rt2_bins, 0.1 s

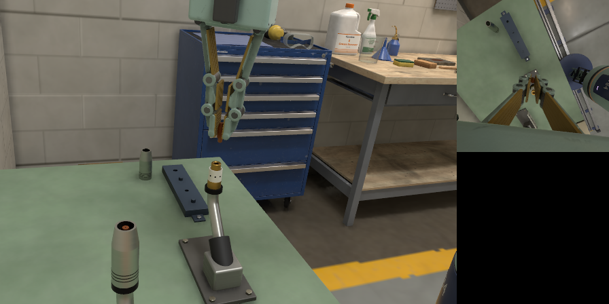R 547 30 229, 1 -3 -100, -99 -16 -1, 10. Camera 295 646 461, 33 -86 -39, -91 -39 11

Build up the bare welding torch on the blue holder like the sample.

0 124 140 131 127 128 141 255
